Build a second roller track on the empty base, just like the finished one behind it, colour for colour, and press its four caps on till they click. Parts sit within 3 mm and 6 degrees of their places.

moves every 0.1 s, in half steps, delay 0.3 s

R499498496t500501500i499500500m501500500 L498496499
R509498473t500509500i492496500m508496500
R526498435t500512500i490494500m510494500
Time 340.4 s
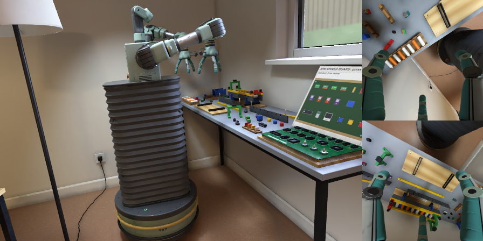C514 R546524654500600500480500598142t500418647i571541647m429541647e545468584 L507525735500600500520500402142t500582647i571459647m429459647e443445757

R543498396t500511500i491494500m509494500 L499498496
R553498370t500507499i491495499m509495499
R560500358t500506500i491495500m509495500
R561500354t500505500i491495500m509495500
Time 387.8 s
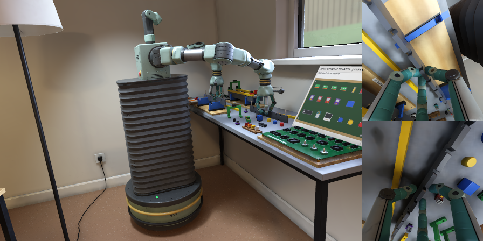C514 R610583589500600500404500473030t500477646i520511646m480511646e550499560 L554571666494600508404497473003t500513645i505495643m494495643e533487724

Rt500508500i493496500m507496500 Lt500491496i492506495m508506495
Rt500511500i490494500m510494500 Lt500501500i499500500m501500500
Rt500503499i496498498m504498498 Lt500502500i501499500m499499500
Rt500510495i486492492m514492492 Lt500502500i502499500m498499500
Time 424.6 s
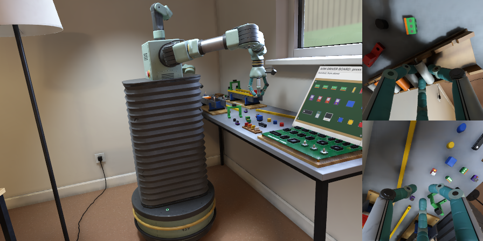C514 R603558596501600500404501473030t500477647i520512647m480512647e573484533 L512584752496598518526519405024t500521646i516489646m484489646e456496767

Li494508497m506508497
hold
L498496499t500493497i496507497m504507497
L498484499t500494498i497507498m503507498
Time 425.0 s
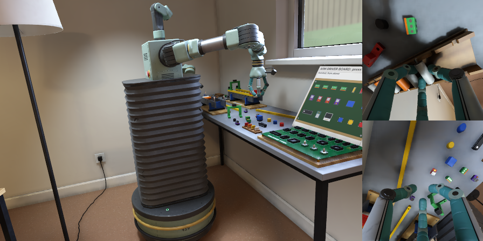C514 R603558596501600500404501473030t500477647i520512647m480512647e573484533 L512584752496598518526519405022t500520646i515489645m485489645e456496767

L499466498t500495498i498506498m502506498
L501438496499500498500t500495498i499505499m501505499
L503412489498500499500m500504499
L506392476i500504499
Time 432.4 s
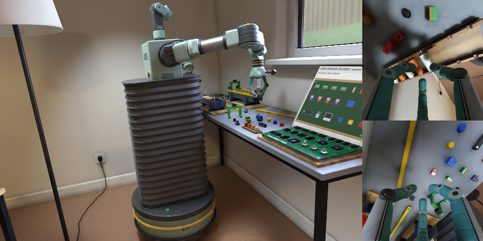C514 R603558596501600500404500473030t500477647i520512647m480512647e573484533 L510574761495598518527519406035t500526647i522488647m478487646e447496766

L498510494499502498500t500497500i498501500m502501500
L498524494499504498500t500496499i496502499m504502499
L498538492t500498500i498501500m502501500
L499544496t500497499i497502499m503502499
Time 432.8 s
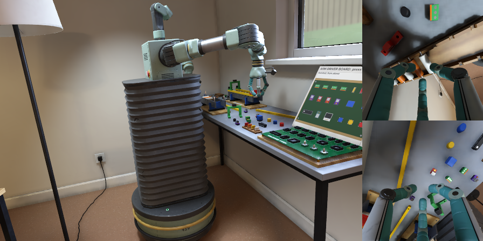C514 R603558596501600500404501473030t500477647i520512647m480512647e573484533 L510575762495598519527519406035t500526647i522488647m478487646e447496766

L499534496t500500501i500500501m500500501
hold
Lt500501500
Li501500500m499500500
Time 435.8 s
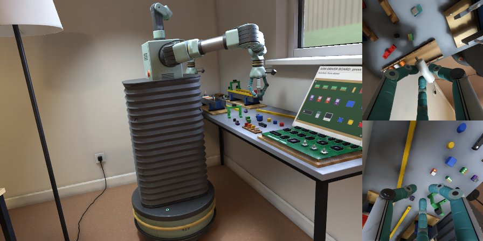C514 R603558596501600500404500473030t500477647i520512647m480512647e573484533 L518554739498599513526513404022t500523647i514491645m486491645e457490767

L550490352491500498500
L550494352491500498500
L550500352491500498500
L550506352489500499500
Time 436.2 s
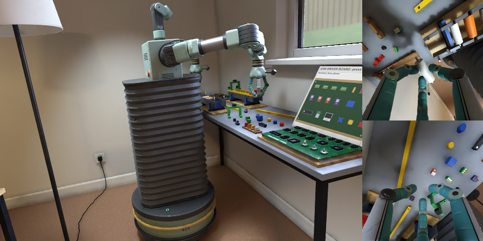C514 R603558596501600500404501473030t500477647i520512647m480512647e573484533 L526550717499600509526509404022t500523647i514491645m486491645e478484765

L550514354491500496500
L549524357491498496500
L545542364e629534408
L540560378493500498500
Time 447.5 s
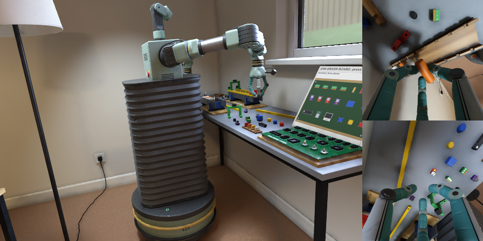C514 R603558596501600500404501473030t500477647i520512647m480512647e573484533 L510563762497599516525517405022t500522647i515491645m485490645e444496765

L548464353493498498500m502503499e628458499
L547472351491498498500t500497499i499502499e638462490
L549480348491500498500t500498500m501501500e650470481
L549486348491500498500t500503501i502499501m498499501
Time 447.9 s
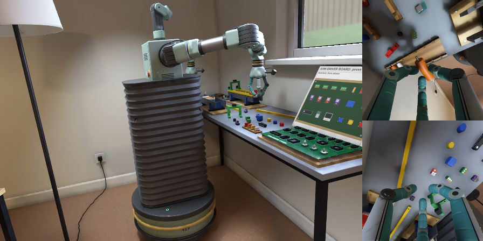C514 R603558596501600500404500473030t500477647i520512647m480512647e573484533 L517553742497599514526514404019t500519645i514491645m486491645e457490767

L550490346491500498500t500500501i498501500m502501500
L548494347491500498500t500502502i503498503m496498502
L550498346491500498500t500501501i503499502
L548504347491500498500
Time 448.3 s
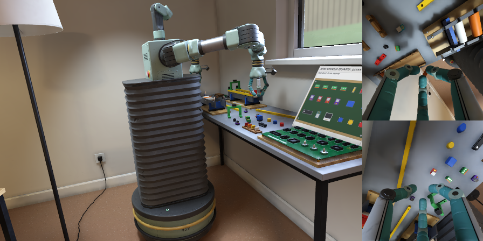C514 R603558596501600500404500473030t500477647i520512647m480512647e573484533 L525550719498599510526510404015t500517645i513492644m487493645e478484765

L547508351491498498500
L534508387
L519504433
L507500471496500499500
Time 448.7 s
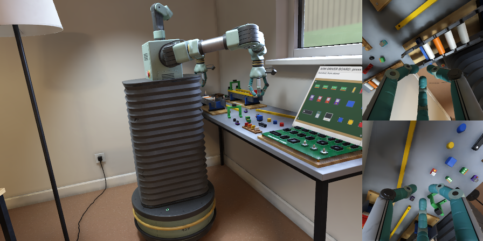C514 R603558596501600500404500473030t500477647i520512647m480512647e573484533 L533549697499600507526507404021t500519647i516491647m484491646e504484755

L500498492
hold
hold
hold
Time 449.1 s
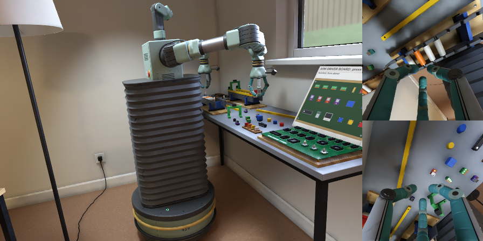C514 R603558595500600500404500473030t500477647i520512647m480512647e573484533 L538551682499600504527504404022t500519646i516491647m484491647e517486747

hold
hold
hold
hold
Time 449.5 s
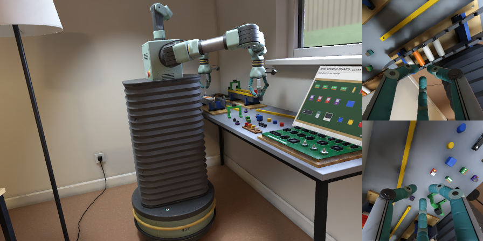C514 R603558596501600500404501473030t500477647i520512647m480512647e573484533 L538551682499600503527503404022t500519646i516491647m484491647e517486747

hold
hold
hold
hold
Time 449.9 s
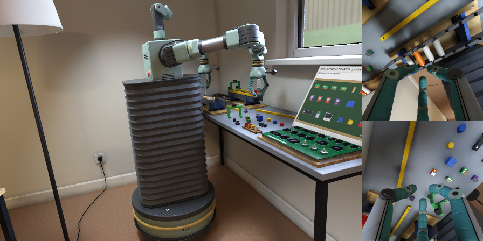C514 R603558596501600500404501473030t500477647i520512647m480512647e573484533 L538551682500600503527503404022t500519646i516491647m484491647e517486747

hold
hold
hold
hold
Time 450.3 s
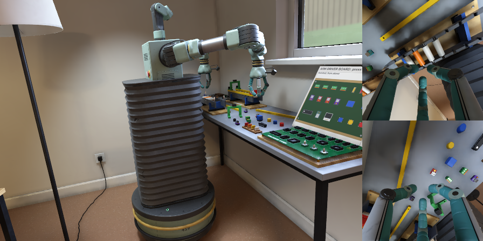C514 R603558596501600500404501473030t500477647i520512647m480512647e573484533 L538551682500600503527503404022t500519646i516491647m484491647e517486747

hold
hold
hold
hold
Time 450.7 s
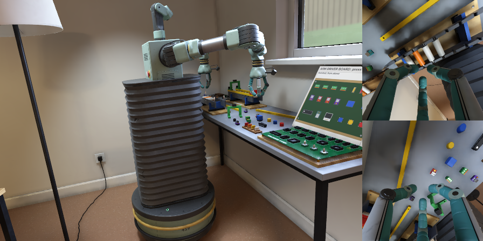C514 R603558596501600500404501473030t500477647i520512647m480512647e573484533 L538551682500600503527503404022t500519646i516491647m484491647e517486747

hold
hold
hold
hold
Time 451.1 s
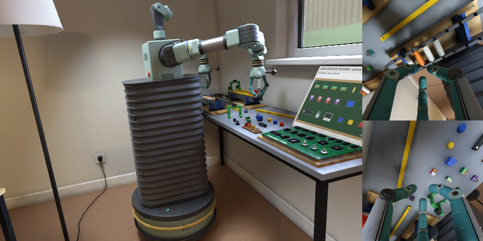C514 R603558596501600500404501473030t500477647i520512647m480512647e573484533 L538551682500600503527503404022t500519646i516491647m484491647e517486747

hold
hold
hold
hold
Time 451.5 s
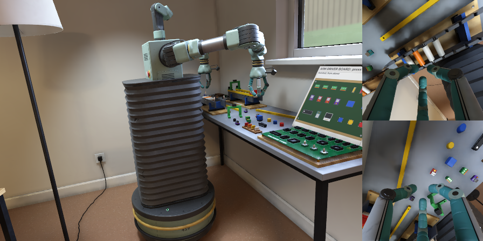C514 R603558596501600500404501473030t500477647i520512647m480512647e573484533 L538551682500600503527503404022t500519646i516491647m484491647e517486747

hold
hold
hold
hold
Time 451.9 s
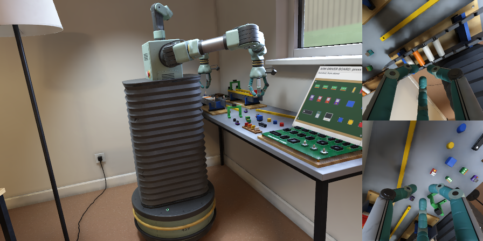C514 R603558596501600500404501473030t500477647i520512647m480512647e573484533 L538551682500600503527503404022t500519646i516491647m484491647e517486747

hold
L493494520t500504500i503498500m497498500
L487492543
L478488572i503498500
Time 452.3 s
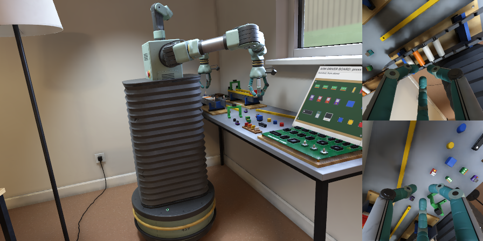C514 R603558596501600500404501473030t500477647i520512647m480512647e573484533 L538551682500600503527503404022t500519646i516491647m484491647e517486747

L471486593498500499500
L467482608496500499500
L466482613
L467484604
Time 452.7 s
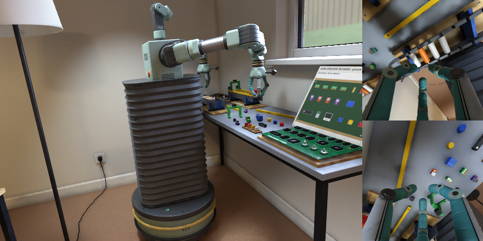C514 R603558595500600500404500473030t500477647i520512647m480512647e573484533 L536550689499600503527503404029t500523646i519489647m481489647e512485751

L472486588498500501500
L480488559
hold
hold
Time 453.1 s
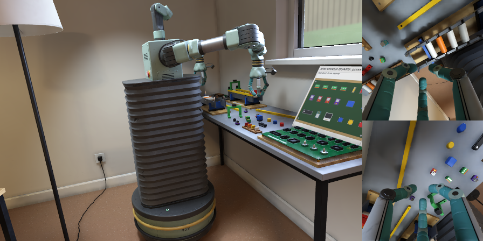C514 R603558596501600500404501473030t500477647i520512647m480512647e573484533 L531548705500600501527501404029t500523646i520489647m481489647e493485761

hold
hold
hold
hold
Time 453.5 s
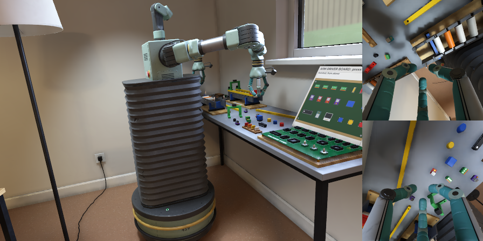C514 R603558596501600500404500473030t500477647i520512647m480512647e573484533 L530547711500600500527500404029t500523646i520489647m481489647e484485763

L498498499
L498498501
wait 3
L484498535502500499500
L471500570
L458502606506500500500
L450502625507500502500
L447506634511500503500
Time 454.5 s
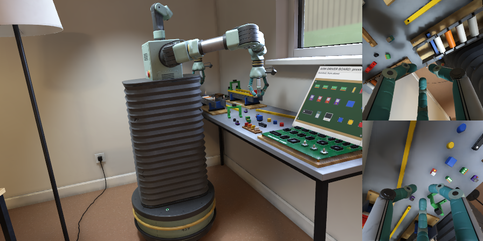C514 R603558596501600500404501473030t500477647i520512647m480512647e573484533 L530547712500600500527500404029t500523646i520489647m481489647e483485764

L445508637511500503500
L445514637513500503500
L445518637513500503500
L445526637513500503500
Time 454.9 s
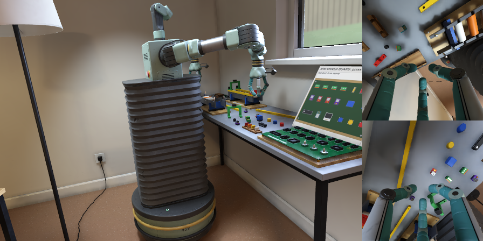C514 R602558596501600500404501473030t500477647i520512647m480512647e573484533 L523547729499600503527503404030t500523646i520489647m481489647e465488766

L447534634513500503500
L447546630511500503500
L450558625513500503500
L455578611511500503500
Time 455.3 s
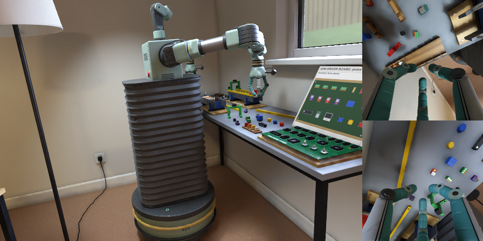C514 R603558596501600500404501473030t500477647i520512647m480512647e573484533 L515550750498600509527509404030t500523646i520489647m481489647e449492766

L461594595511500503500
L472600567509500502500
L482596540
L491568519
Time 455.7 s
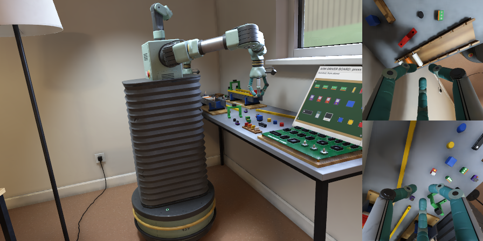C514 R603558596501600500404501473030t500477647i520512647m480512647e573484533 L508559770496599514527515405030t500523646i520489647m481489647e440496764

L495538505
L496514501502500499500
hold
hold
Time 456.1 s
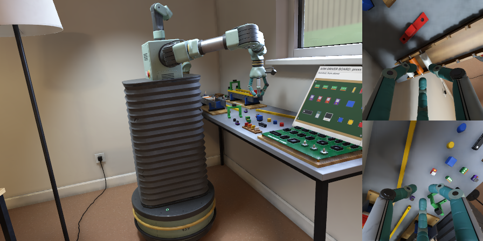C514 R603558596501600500404501473030t500477647i520512647m480512647e573484533 L505573779495598518526518405030t500523646i520489647m481489647e439497764

L499496496
L499498496
L502504493
L504512491
L504518491
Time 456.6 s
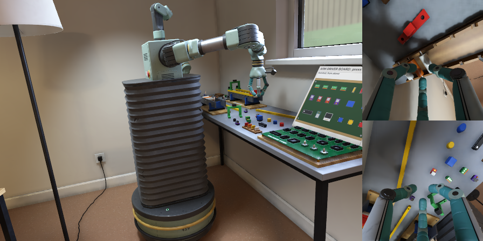C514 R603558596501600500404501473030t500477647i520512647m480512647e573484533 L504576779495598518526519405030t500523646i520489647m481489647e440497764

L500524494
L499528498
L498532499
L499524498
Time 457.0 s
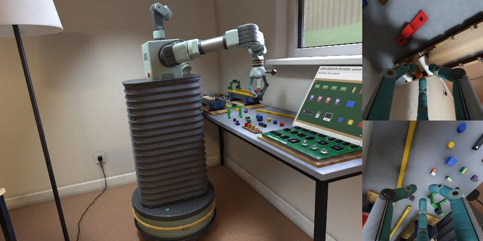C514 R603558596501600500404501473030t500477647i520512647m480512647e573484533 L505577778495598518526519405030t500523646i520489647m481489647e441497765

L499514498
hold
hold
hold
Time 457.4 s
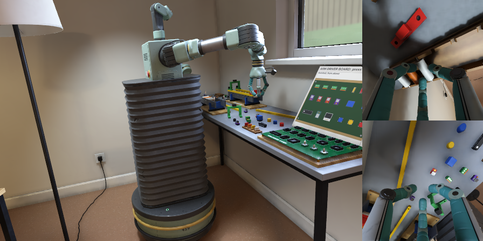C514 R603558596501600500404501473030t500477647i520512647m480512647e573484533 L505582778495598518526519405030t500523646i520489647m481489647e442497765

Li500501500
hold
hold
L499496496
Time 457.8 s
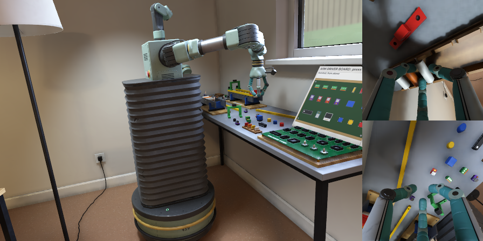C514 R603558596501600500404501473030t500477647i520512647m480512647e573484533 L505583778495598518526519405030t500523646i520488647m481488647e443498765

hold
hold
Li500502499m499502500
hold
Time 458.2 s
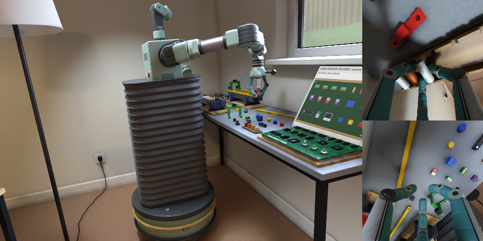C514 R603558596501600500404501473030t500477647i520512647m480512647e573484533 L505583778495598518526519405030t500523646i520488647m481488647e443498765

hold
hold
L501498496t500498500i498503500m502503500
L501500496t500498499i498502499m502502499
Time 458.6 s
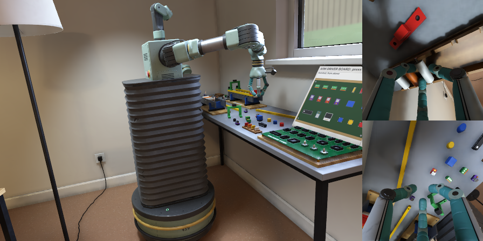C514 R603558596501600500404501473030t500477647i520512647m480512647e573484533 L505583778495598518526519405030t500523646i520488646m480488647e443498765

L501502496t500495498i494504497m507505497
Lt500492497i490507495m511507495
Lt500492497i489507495m512508494
Li492507496m509508495
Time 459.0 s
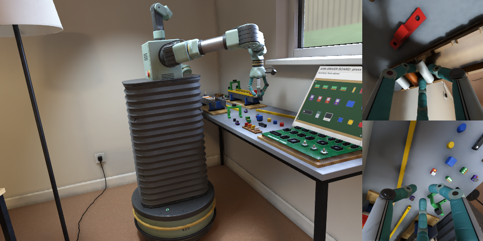C514 R603558596501600500404501473030t500477647i520512647m480512647e573484533 L505583778495598518527519405029t500522646i519488647m481488647e443498765

hold
Lm505507497
hold
hold
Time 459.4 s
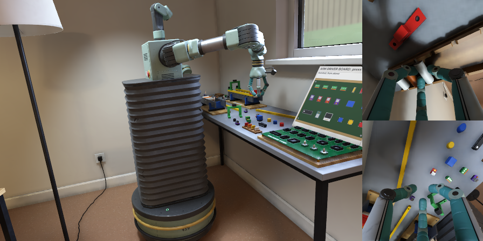C514 R603558596501600500404501473030t500477647i520512647m480512647e573484533 L505583778495598519527519406020t500519645i513489644m488489644e443498765

L499482496t500495498i497506498m503506498
L500462494499498498500i498505499
L502434491499484496500t500496499i499505499m502505499
L503410489500468494500m501505499
L508392477499446490500i499503499
L513388463499430488500t500495498m500504499
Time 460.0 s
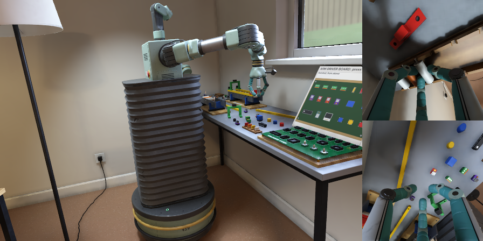C514 R603558596501600500404500473030t500477647i520512647m480512647e573484533 L505582778495598518527519405020t500520646i513489644m488489644e443497765

L517398448498418486500i500503499
L520414441498412486500i500503500
L522430434498408486500t500496498
L524444427498408486500m500503500
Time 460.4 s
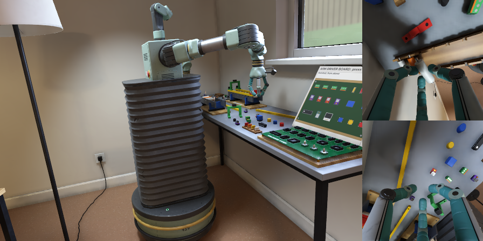C514 R603558596501600500404501473030t500477647i520512647m480512647e573484533 L507568775496598517547517414020t500521646i513490644m488490645e440496764

L527454422498406486500
L528460420498406486500
L530468418498406486500
L529472416497406488500
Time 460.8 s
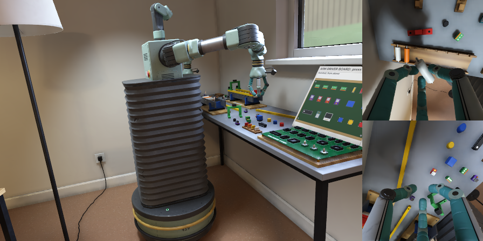C514 R603558596501600500404501473030t500477647i520512647m480512647e573484533 L510557766496599514582511444021t500522646i513490645m487490645e442495765

L529478414497406488500
L531482413497406488500e561484504
L530486411497404488500e569482502
L531490413496404491500
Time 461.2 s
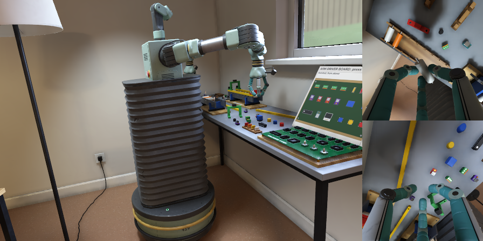C514 R603558596501600500404500473030t500477647i520512647m480512647e573484533 L515552754497599512599504489021t500522646i513490645m487490645e448494766

L530492411496404491500
L531494413496404491500
L530498411496406491500
L531500413496406493500
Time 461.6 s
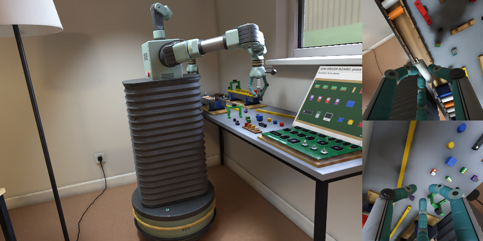C514 R603558596501600500404501473030t500477647i520512647m480512647e573484533 L519550741498600509593499538021t500522646i513490645m487490645e458491767

L531504413494406493500
L531506413494404493500
L529512414495404495500
L528520412495404495500
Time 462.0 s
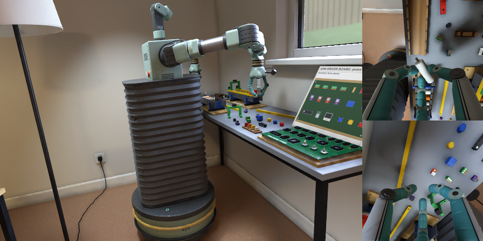C514 R603558596501600500404501473030t500477647i520512647m480512647e573484533 L524549728499600506564496577021t500522646i513490645m487490645e469491766

L532540409495408495500e596540472
L533560406495416497500e596554471
L526572425495432497500e575556472
L515574448496448499500e546560479
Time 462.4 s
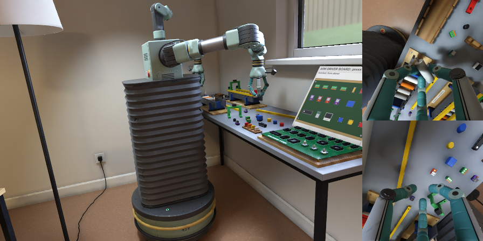C514 R603558596501600500404501473030t500477647i520512647m480512647e573484533 L529551715499600503519497598021t500522646i513490645m487490645e482494764

L505554474498468499500e522540488
L499530488498482499500e507526494
hold
L498502499
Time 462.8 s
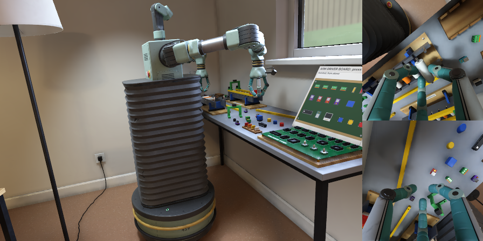C514 R603558596500600500404500473030t500477647i520512647m480512647e573484533 L534561703500600501480499598021t500522646i513490645m487490645e494502760

hold
hold
hold
hold
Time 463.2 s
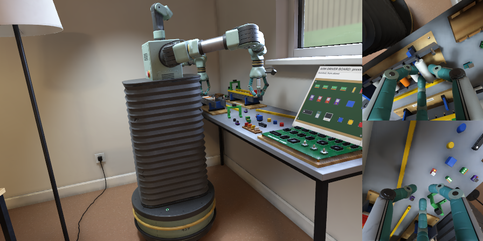C514 R603558596501600500404501473030t500477647i520512647m480512647e573484533 L534565702500600500473500596021t500522646i513490645m487490645e495505760

L498498501
L499498502
hold
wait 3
L497504497502502499500
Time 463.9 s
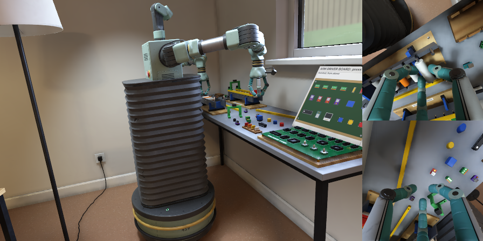C514 R603558596501600500404501473030t500477647i520512647m480512647e573484533 L534565702500600500473500596021t500522646i513490645m487490645e494505760

L497508495
L497512495502504499500
L497514497
L498514499
L498514499
L498514499
